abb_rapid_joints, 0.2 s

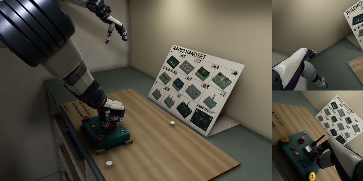R joints 20 82 -75 125 -5 -32 80, 346 -310 73, 2 3 -100, 96 26 3, 2, tips 16 37 123, 24 51 124, 5 56 124, -10 43 56, -22 42 51. L joints 94 37 -107 90 -122 56 -114, 663 168 269, 0 0 -100, -100 1 0, 96, tips 15 12 123, 21 -106 124, 4 -106 125, -13 -106 122, -28 -104 102. Torso joints 886. Base. Camera 21 -934 509, 53 75 -39, 82 -58 0
T_ROB_R: MoveAbsJ [19.7,81.9,-75.0,124.6,-4.7,-32.1,80.0], vmax, fine, tool0;
T_ROB_R: g_MoveTo 1.5;
T_ROB_R: Set_thumb [16.2,37.0,123.3];
T_ROB_R: Set_index [24.0,51.4,123.9];
T_ROB_R: Set_middle [5.2,55.6,124.3];
T_ROB_R: Set_ring [-10.1,42.9,56.0];
T_ROB_R: Set_little [-21.7,42.2,51.2];
T_ROB_L: MoveAbsJ [93.9,37.1,-106.6,90.0,-121.6,56.0,-113.8], vmax, fine, tool0;
T_ROB_L: g_MoveTo 96.0;
T_ROB_L: Set_thumb [15.0,12.1,123.1];
T_ROB_L: Set_index [21.1,-105.7,124.2];
T_ROB_L: Set_middle [4.0,-106.2,125.3];
T_ROB_L: Set_ring [-12.6,-105.9,121.6];
T_ROB_L: Set_little [-28.2,-104.4,102.2];
Set_torso [886.4];
Set_base [0.0,0.0,0.0];

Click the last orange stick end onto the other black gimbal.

T_ROB_R: MoveAbsJ [19.2,80.7,-75.1,123.1,-5.7,-31.7,80.5], vmax, fine, tool0;
T_ROB_R: g_MoveTo 0.0;
T_ROB_R: Set_thumb [17.1,54.0,116.5];
T_ROB_R: Set_index [22.1,45.2,121.2];
T_ROB_R: Set_middle [5.0,45.7,119.8];
T_ROB_R: Set_ring [-10.2,43.1,55.7];
T_ROB_R: Set_little [-21.9,42.1,51.6];
T_ROB_L: MoveAbsJ [93.9,36.9,-106.6,89.7,-121.4,56.0,-113.9], vmax, fine, tool0;
T_ROB_L: Set_thumb [15.0,12.0,123.1];
Set_base [0.0,0.1,0.0];
